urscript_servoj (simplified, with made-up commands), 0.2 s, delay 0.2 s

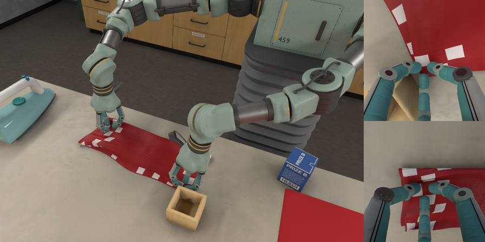R joints 58 72 -73 86 -125 90 108, 435 -524 15, 1 0 -100, 52 85 1, 17, tips 0 -16 146, 14 9 146, -14 9 146. L joints 78 -20 -100 43 -121 79 -132, 554 -195 18, 16 -13 -98, -98 -10 -15, 12, tips 0 14 146, 12 -7 146, -12 -8 146. Torso joints 415. Camera 1005 -60 699, -69 -24 -68, -37 93 5
right: servoj([1.0136, 1.2644, -1.2660, 1.5067, -2.1882, 1.5759, 1.8922])
right: rq_move(225)
right: set_thumb([0.000, -0.016, 0.146])
right: set_index([0.014, 0.009, 0.146])
right: set_middle([-0.014, 0.009, 0.146])
left: servoj([1.3576, -0.3404, -1.7490, 0.7428, -2.1134, 1.3742, -2.3077])
left: rq_move(233)
left: set_thumb([0.000, 0.014, 0.146])
left: set_index([0.012, -0.007, 0.146])
left: set_middle([-0.012, -0.008, 0.146])
set_torso([0.415])

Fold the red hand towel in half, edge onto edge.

right: servoj([0.9947, 1.2842, -1.2658, 1.5192, -2.1770, 1.5598, 1.8925])
right: rq_move(221)
right: set_thumb([0.000, -0.018, 0.147])
right: set_index([0.015, 0.008, 0.146])
right: set_middle([-0.015, 0.008, 0.147])
left: servoj([1.3498, -0.3452, -1.7526, 0.7321, -2.1141, 1.3717, -2.3111])
left: rq_move(224)
left: set_thumb([0.000, 0.021, 0.149])
left: set_index([0.012, -0.007, 0.147])
